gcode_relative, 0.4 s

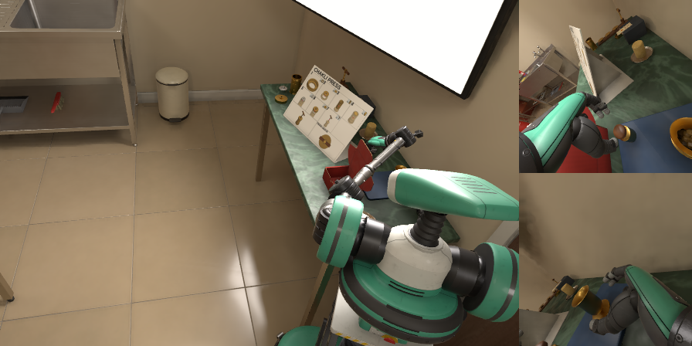R 681 -52 830, 67 72 -19, 73 -68 0, 76, tips 15 1 124, 23 92 126, 6 92 125, -10 40 66, -22 39 60. L 698 123 898, 0 0 -100, -69 -72 -1, 48, tips 15 -16 124, 24 -78 126, 6 -78 125, -10 -40 66, -22 -39 60. Base. Camera -661 261 1920, 70 19 -68, 34 -94 10

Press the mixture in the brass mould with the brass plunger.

T1 G91 G1 X1.3 Y0.8 Z-1.3 A0.0 B0.0 C-0.4 S76.2
T2 G91 G1 X-2.2 Y-0.4 Z-1.5
